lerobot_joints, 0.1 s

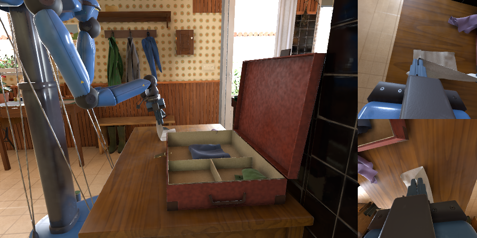R joints -37 10 95 -7 -96 126, 459 37 109, 21 0 -98, -98 -1 -21, 6. L joints 3 -17 117 2 -62 -3, 465 230 115, 62 0 -78, 0 -100 0, 2. Torso joints 705. Base. Camera 505 -1019 388, 5 97 -24, 100 -6 -2
{"right_j1.pos": -37.2, "right_j2.pos": 10.2, "right_j3.pos": 95.3, "right_j4.pos": -7.2, "right_j5.pos": -95.7, "right_j6.pos": 125.5, "right_grip.pos": 6, "left_j1.pos": 3.3, "left_j2.pos": -17.3, "left_j3.pos": 117.3, "left_j4.pos": 2.2, "left_j5.pos": -61.7, "left_j6.pos": -3.5, "left_grip.pos": 2, "t1.pos": 704.7, "forward.pos": 0.0, "left.pos": 0.0, "turn_left.pos": 0.0}

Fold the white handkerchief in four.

{"right_j1.pos": -37.2, "right_j2.pos": 10.2, "right_j3.pos": 95.3, "right_j4.pos": -7.2, "right_j5.pos": -95.7, "right_j6.pos": 125.5, "right_grip.pos": 0, "left_j1.pos": 3.3, "left_j2.pos": -17.3, "left_j3.pos": 117.3, "left_j4.pos": 2.1, "left_j5.pos": -61.7, "left_j6.pos": -3.4, "left_grip.pos": 0, "t1.pos": 704.7, "forward.pos": 0.0, "left.pos": -0.1, "turn_left.pos": 0.0}
